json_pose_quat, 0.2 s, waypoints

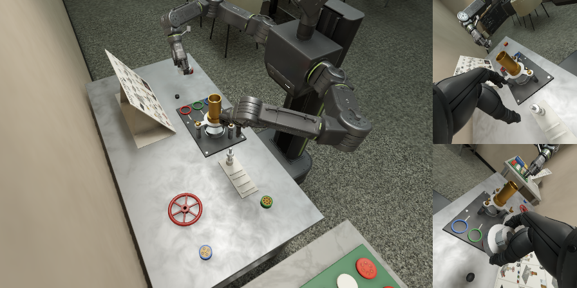R 481 -271 215, 0 -1 -100, 12 99 -1, 58, tips 13 3 105, 20 74 105, 5 73 105, -8 35 48, -18 34 44. L 488 176 249, 0 0 -100, 2 100 0, 66, tips 12 0 105, 20 -79 106, 5 -79 106, -8 -34 56, -18 -33 50. Base. Camera 816 653 916, -29 -53 -80, -88 48 0
{"right": {"position": [0.481, -0.271, 0.215], "rotation": [0.002, 0.062, 0.998, -0.005], "gripper": 0.058, "thumb": [0.013, 0.003, 0.105], "index": [0.020, 0.074, 0.105], "middle": [0.005, 0.073, 0.105], "ring": [-0.008, 0.035, 0.048], "little": [-0.018, 0.034, 0.044]}, "left": {"position": [0.488, 0.176, 0.249], "rotation": [0.001, 0.009, 1.000, -0.002], "gripper": 0.066, "thumb": [0.012, 0.000, 0.105], "index": [0.020, -0.079, 0.106], "middle": [0.005, -0.079, 0.106], "ring": [-0.008, -0.034, 0.056], "little": [-0.018, -0.033, 0.050]}, "base": [0.000, 0.000, 0.000]}

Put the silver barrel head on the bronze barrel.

{"right": {"position": [0.475, -0.216, 0.244], "rotation": [-0.001, -0.025, 1.000, 0.000], "gripper": 0.044, "thumb": [0.014, 0.025, 0.104], "index": [0.019, 0.063, 0.105], "middle": [0.005, 0.062, 0.103], "ring": [-0.009, 0.035, 0.048]}, "left": {"position": [0.488, 0.176, 0.248]}}
